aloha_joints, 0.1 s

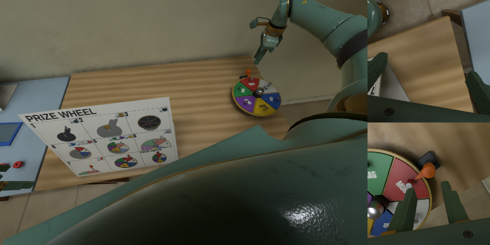R joints 70 68 -65 63 -131 103 90, 475 -581 144, 0 0 -100, 78 -63 0, 35. L joints 15 89 -27 112 108 -88 1, 352 471 126, 0 0 -100, 74 67 0, 110. Torso joints 352. Base. Camera 117 -25 567, 39 -17 -90, -40 -91 0
[0.269, 1.556, -0.472, 1.952, 1.890, -1.533, 0.014, 1.00, 1.216, 1.183, -1.141, 1.105, -2.285, 1.797, 1.579, 0.32, 0.352, 0.000, 0.000, 0.000]

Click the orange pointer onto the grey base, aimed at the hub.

[0.269, 1.557, -0.472, 1.954, 1.890, -1.532, 0.015, 1.00, 1.300, 1.268, -1.156, 1.151, -2.310, 1.915, 1.492, 0.32, 0.352, 0.000, 0.000, 0.000]
